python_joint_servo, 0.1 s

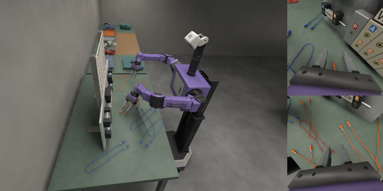R joints 152 102 34 115 76 85 -59, 464 -367 129, 34 43 -84, 78 -63 -1, 28. L joints 97 4 66 88 -76 -132 -1, 555 60 87, 57 60 -56, 72 -69 -1, 46. Torso joints 741. Base. Camera 590 925 954, -15 -76 -64, -99 13 8
right.servo_j([2.645, 1.782, 0.596, 2.014, 1.333, 1.479, -1.023])
right.gripper.move(0.028)
left.servo_j([1.696, 0.064, 1.157, 1.540, -1.325, -2.297, -0.022])
left.gripper.move(0.046)
torso.move(0.741)
base.move(0.000, 0.000, 0.000)

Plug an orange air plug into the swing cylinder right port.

right.servo_j([2.669, 1.758, 0.513, 1.970, 1.643, 1.302, -1.231])
left.servo_j([1.635, 0.054, 1.256, 1.427, -1.354, -2.216, -0.157])
torso.move(0.743)
